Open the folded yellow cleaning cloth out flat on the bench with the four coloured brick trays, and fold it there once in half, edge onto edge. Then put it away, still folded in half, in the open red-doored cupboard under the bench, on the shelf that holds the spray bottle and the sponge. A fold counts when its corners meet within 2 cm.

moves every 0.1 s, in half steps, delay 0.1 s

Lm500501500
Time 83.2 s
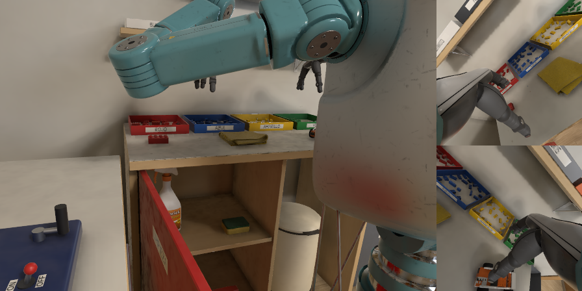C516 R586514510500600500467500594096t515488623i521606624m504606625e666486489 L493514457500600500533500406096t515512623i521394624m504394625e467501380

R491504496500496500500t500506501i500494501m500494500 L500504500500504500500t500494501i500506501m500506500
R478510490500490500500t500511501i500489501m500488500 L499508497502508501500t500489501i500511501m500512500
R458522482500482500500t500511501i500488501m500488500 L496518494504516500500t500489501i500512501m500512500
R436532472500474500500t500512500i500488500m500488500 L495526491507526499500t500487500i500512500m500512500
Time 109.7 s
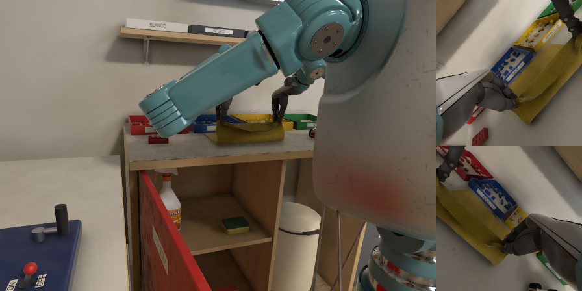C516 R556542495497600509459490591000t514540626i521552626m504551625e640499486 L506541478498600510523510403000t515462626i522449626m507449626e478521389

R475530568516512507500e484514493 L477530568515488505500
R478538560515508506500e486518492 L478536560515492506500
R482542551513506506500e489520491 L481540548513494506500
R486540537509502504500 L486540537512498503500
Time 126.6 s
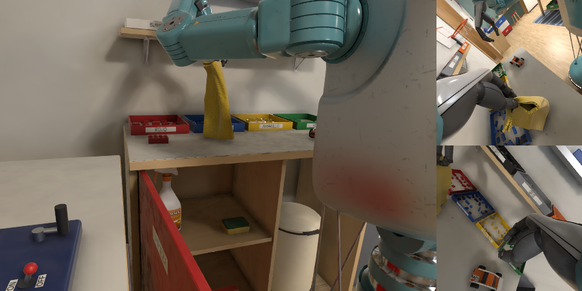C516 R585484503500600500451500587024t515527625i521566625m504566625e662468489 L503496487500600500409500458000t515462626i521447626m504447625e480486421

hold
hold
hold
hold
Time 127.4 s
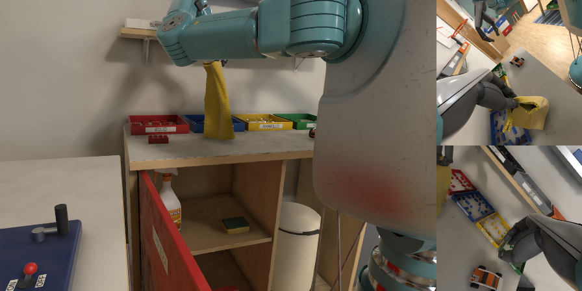C516 R585484503500600500451500587024t515527625i521566625m504566625e662468489 L503496487500600500409500458000t515462626i521447626m504447625e480486421

hold
hold
hold
hold
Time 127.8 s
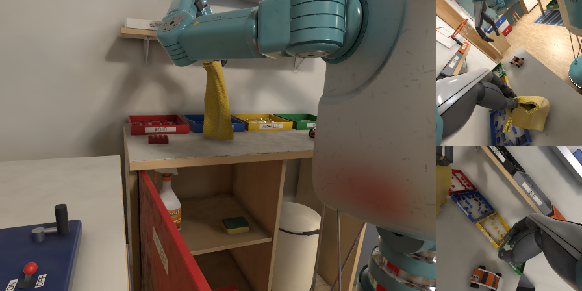C516 R585484503500600500451500587024t515527625i521566625m504566625e662468489 L503496487500600500409500458000t515462626i521447626m504447625e480486421

hold
hold
hold
hold
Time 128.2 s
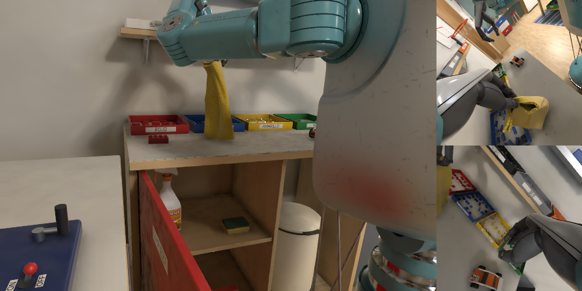C516 R585484503500600500451500587024t515527625i521566625m504566625e662468489 L503496487500600500409500458000t515462626i521447626m504447625e480486421

hold
hold
hold
hold
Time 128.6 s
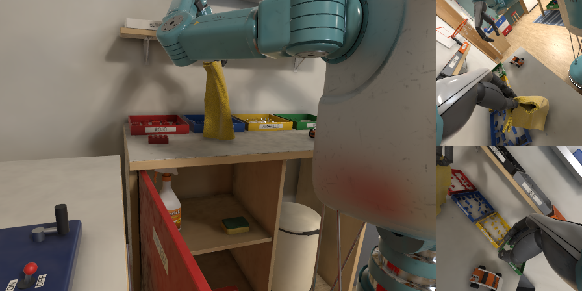C516 R585484503500600500451500587024t515527625i521566625m504566625e662468489 L503496487500600500409500458000t515462626i521447626m504447625e480486421

hold
L500500485
L497500466
L496500439500498500500
L496500420500496500500
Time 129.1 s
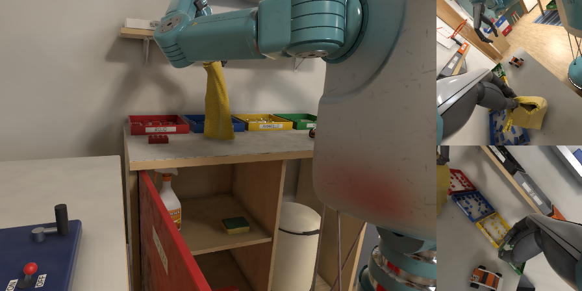C516 R585484503500600500451500587024t515527625i521566625m504566625e662468489 L503496483500600500409500458000t515462626i521447626m504447625e478487418

L495500406500494500500
L496498400498494499500
L497498398498494499500
L495500397498494499500e470498393
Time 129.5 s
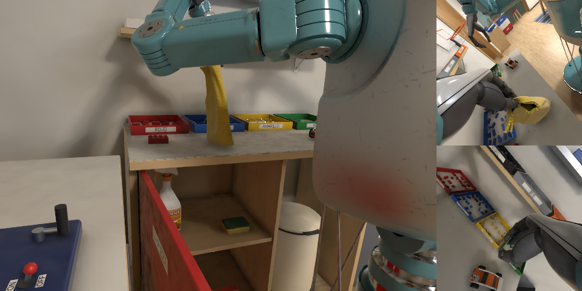C516 R585484503500600500451500587024t515527625i521566625m504566625e662468489 L502496464500600501411500455000t515462626i521447626m504447625e470491402

L496500395498496499500e476486385
L496500395499496497500
R500500500 L495500397499494497500
L496502400
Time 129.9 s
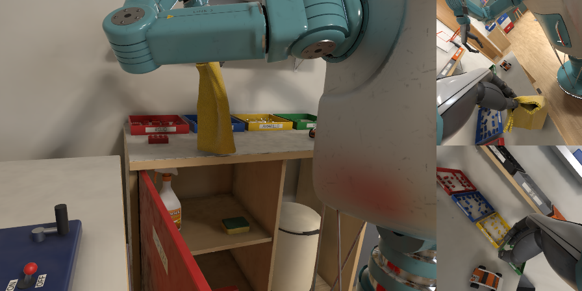C516 R585484503500600500451500587024t515527625i521566625m504566625e662468488 L500496442500600501413500451000t515462626i521447626m504447625e464489377

L498512414498496499500e534384347
L501524428498496499500e554378366
L501546448500494500500
L502568466501494498500
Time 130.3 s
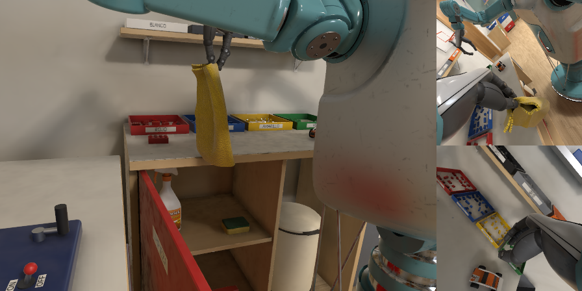C516 R585484503500600500451500587024t515527625i521566625m504566625e662468489 L500499423499600500414500448000t515462626i521447626m504447625e470468346

L504582476499494497500
L506588481500494500500
L508592486499490502500
L508596492500484500500
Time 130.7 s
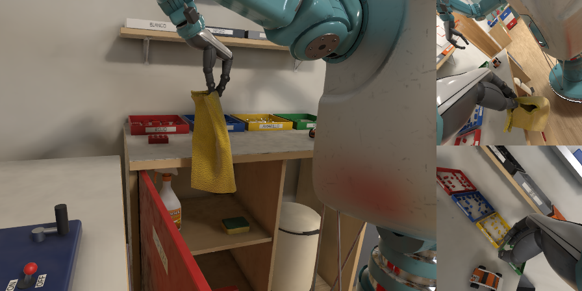C516 R584484503500600500451500587024t515527625i521566625m504566625e662468489 L501516417500600500417500444000t514462626i521447626m504447625e477461336

L507602499500476500500
L510606502499468502500
L513608506499462502500
L512606507502462501500
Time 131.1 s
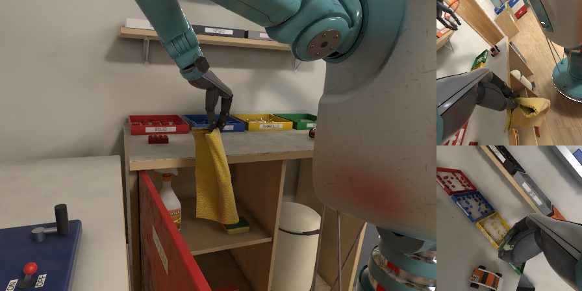C516 R584484503500600500451500587024t515527625i521566625m504566625e662468489 L502538417500600499428499431000t514461626i521447626m504447625e476460338

L509594508502466501500
L508576506502472501500
L510566507500474500500
L509560508500474500500
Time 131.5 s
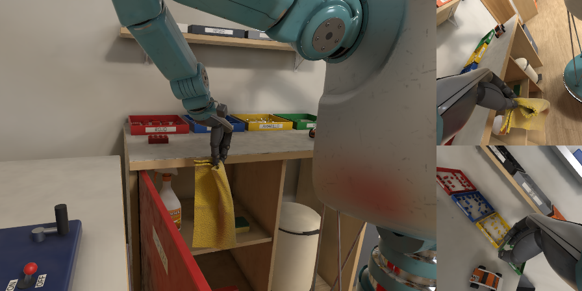C516 R584484503500600500451500587024t515527625i521566625m504566625e662468489 L505558418500600500447500415000t513461626i521447626m504447625e471466346

L510554511501472503500
L512550512501468503500
L516546518502464501500m501512494
L518542519502462501500
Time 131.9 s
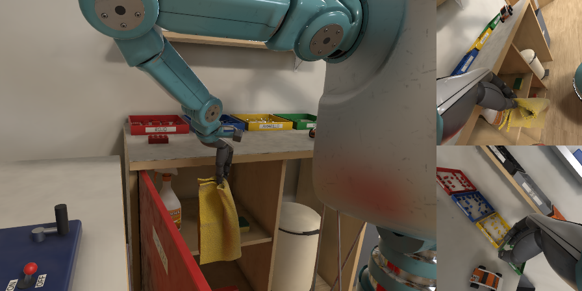C516 R584484503500600500451500587024t515527625i521566625m504566625e662468489 L508570420500600499466499406000t513461625i521448626m504446625e468479349

L520540520500462500500
L520538520500460500500
L520540520502460501500
L521540518501462503500
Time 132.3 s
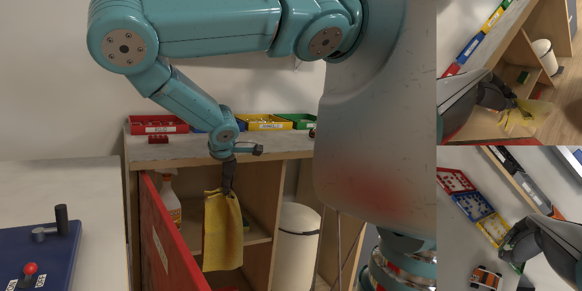C516 R584484503500600500451500587024t515527625i521566625m504566625e662468489 L512580424501600499493499400000t512461625i521448626m506446626e467491357

L519538517499464502500
L518534514500468500500
L513526510500476500500
L508516506500484500500e506524522
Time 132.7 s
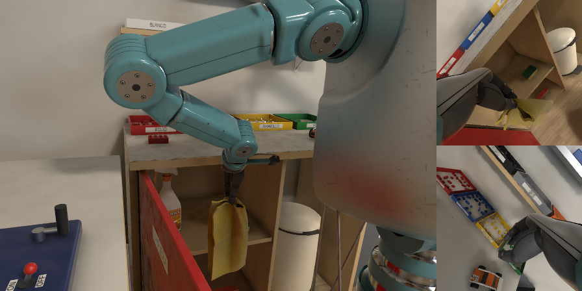C516 R584484503500600500451500587024t515527625i521566625m504566625e662468489 L516588427500600500520500402000t512461625i521448626m506446626e468504365

hold
hold
hold
L502500501
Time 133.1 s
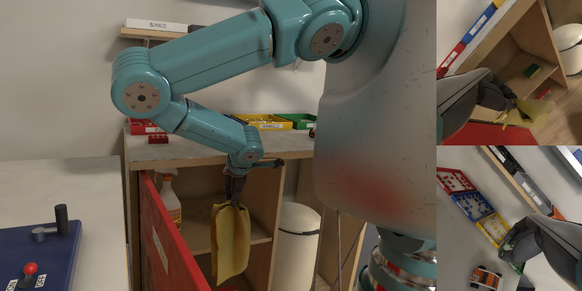C516 R584484503500600500451500587024t515527625i521566625m504566625e662468489 L517590428500600500527500404000t512461625i521448626m506446626e469508368

hold
L500500500
hold
hold
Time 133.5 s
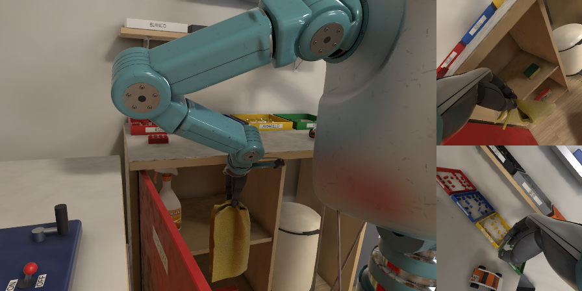C516 R584484503500600500451500587024t515527625i521566625m504566625e662468489 L517590428500600500526500404000t512461625i521448626m506446626e469508368

hold
hold
hold
hold
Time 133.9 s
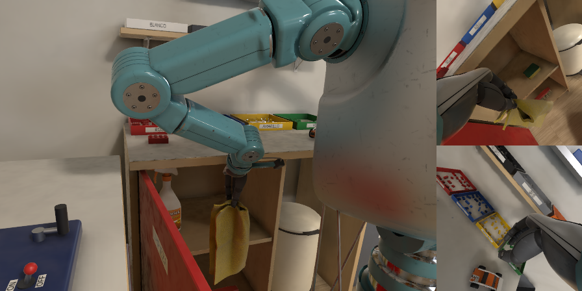C516 R584484503500600500451500587024t515527625i521566625m504566625e662468489 L517590428500600500526500404000t512461625i521448626m506446626e469508368

hold
hold
hold
hold
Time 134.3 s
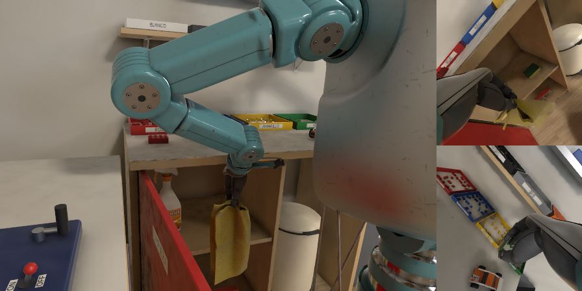C516 R584484503500600500451500587024t515527625i521566625m504566625e662468489 L517590428500600500526500404000t512461625i521448626m506446626e469508368

hold
hold
hold
hold
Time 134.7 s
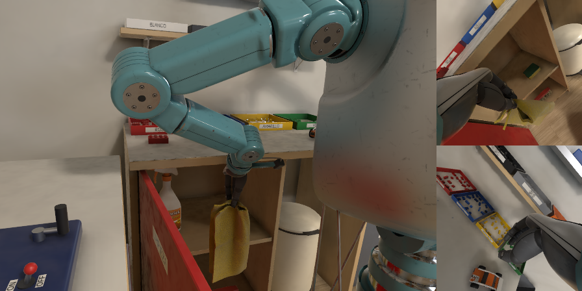C516 R584484503500600500451500587024t515527625i521566625m504566625e662468489 L517590428500600500526500404000t512461625i521448626m506446626e469508368

hold
hold
hold
hold
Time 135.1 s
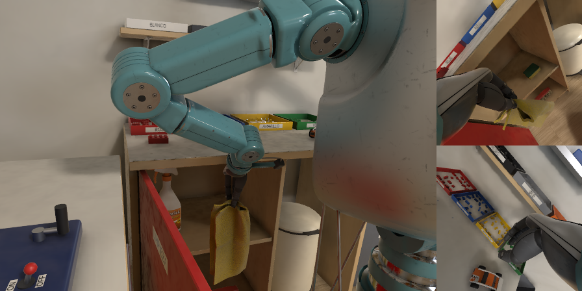C516 R584484503500600500451500587024t515527625i521566625m504566625e662468489 L517590428500600500526500404000t512461625i521448626m506446626e469508368

hold
hold
hold
hold
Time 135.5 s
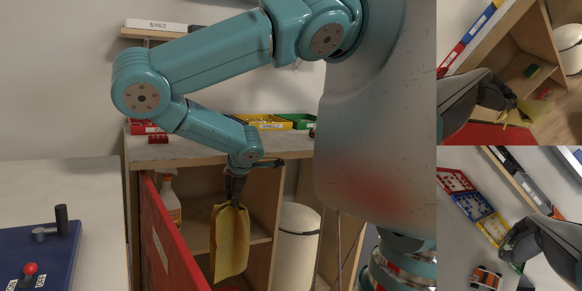C516 R584484503500600500451500587024t515527625i521566625m504566625e662468489 L517590428500600500526500404000t512461625i521448626m506446626e469508368

hold
hold
hold
hold
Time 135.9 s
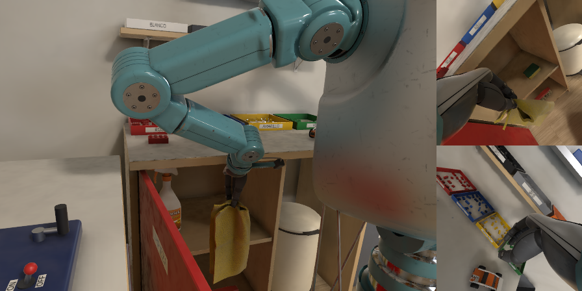C516 R584484503500600500451500587024t515527625i521566625m504566625e662468489 L517590428500600500526500404000t512461625i521448626m506446626e469508368

hold
hold
hold
hold
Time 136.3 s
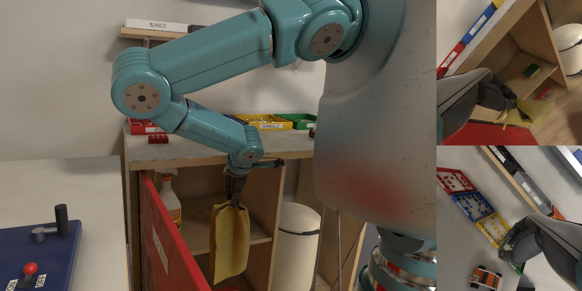C516 R584484503500600500451500587024t515527625i521566625m504566625e662468489 L517590428500600500526500404000t512461625i521448626m506446626e469508368

hold
hold
hold
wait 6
Le508512482
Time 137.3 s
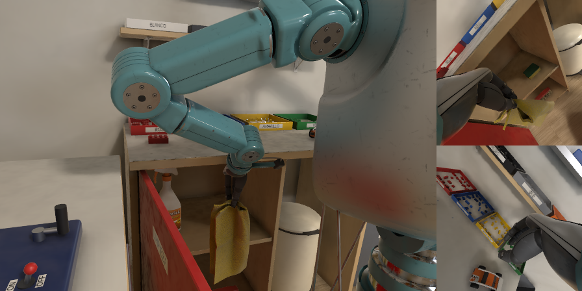C516 R584484503500600500451500587024t515527625i521566625m504566625e662468489 L517590428500600500526500404000t512461625i521448626m506446626e469508368

Le514520469
Le514520467
Le514518469
Le516520468
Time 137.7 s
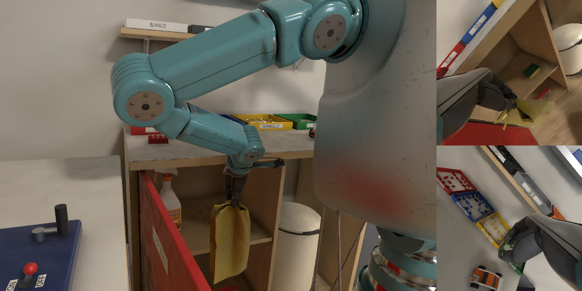C516 R584484503500600500451500587024t515527625i521566625m504566625e662468489 L517590428500600500526500404000t512461625i521448626m506446626e471511363

Le519522467
Le521522468
Le525524467
L500500500e529526464
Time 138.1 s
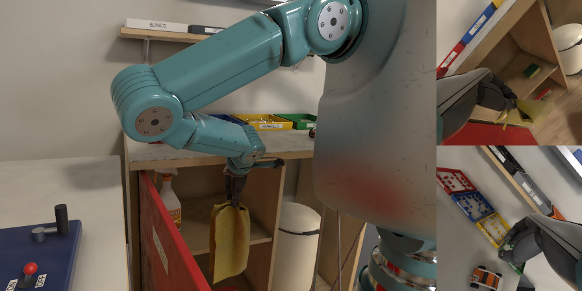C516 R584484503500600500451500587024t515527625i521566625m504566625e662468489 L517590428500600500526500404000t512461625i521448626m506446626e475515356

Le534530462
Le539532460
Le544534458
Le553536458
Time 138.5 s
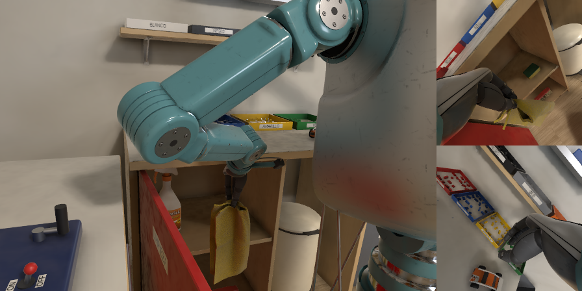C516 R584484503500600500451500587024t515527625i521566625m504566625e662468489 L517590428500600500526500404000t512461625i521448626m506446626e482521347

Le560538458
Le567540462
Le574540465
L502500501e581540470
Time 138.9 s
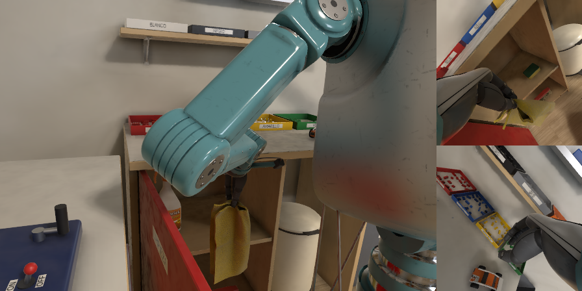C516 R584484503500600500451500587024t515527625i521566625m504566625e662468489 L517590428500600500526500404000t512461625i521448626m506446626e494529339

Le585540476
Le589538482
Le593536488
Le572524494
